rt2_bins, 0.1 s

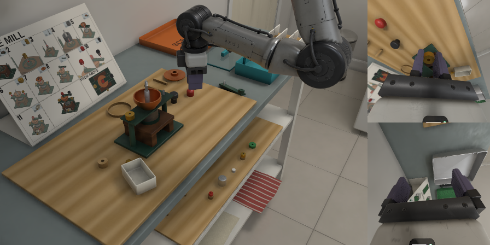R 583 -214 1226, 0 0 -100, 0 100 0, 94. L 67 84 1004, -1 1 -100, 79 62 0, 24. Base. Camera 829 525 1526, -68 -42 -60, -53 85 0

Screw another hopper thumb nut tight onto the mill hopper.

0 128 128 128 128 128 128 0 136 115 133 128 128 155 217 128 128 128
